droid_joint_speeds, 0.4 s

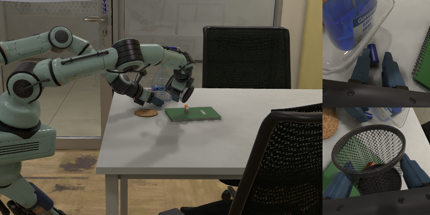R joints 43 51 53 66 -18 39 55, 584 -257 872, 54 52 -66, 73 10 68, 81. L joints -23 69 1 68 45 -30 124, 618 -101 780, 85 -15 -50, -17 -99 0, 25. Torso joints 280. Camera -776 -1400 1337, 70 65 -29, 68 -73 2

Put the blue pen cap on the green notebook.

[0.00, 0.00, 0.00, 0.00, 0.00, 0.00, 0.00, 0.24, -0.19, 0.26, -0.03, -0.45, 0.86, -0.42, -0.42, 0.73, 0.000]
